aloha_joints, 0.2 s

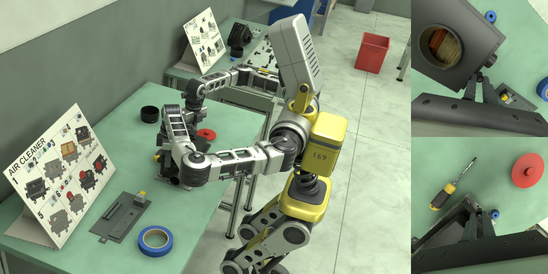R joints 87 13 -83 87 -93 96 101, 443 1 104, 0 0 -100, -45 -89 0, 14. L joints 91 50 -88 105 -89 93 -101, 439 217 105, 0 1 -100, -42 91 1, 14. Torso joints 392. Base. Camera -61 1363 1075, 25 -79 -56, -92 -38 11
[1.596, 0.876, -1.544, 1.827, -1.547, 1.617, -1.758, 0.13, 1.520, 0.225, -1.450, 1.521, -1.625, 1.677, 1.759, 0.12, 0.392, 0.000, 0.000, 0.000]

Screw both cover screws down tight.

[1.588, 0.879, -1.531, 1.823, -1.547, 1.617, -1.276, 0.13, 1.528, 0.226, -1.457, 1.520, -1.617, 1.672, 1.270, 0.12, 0.393, 0.000, 0.000, 0.000]
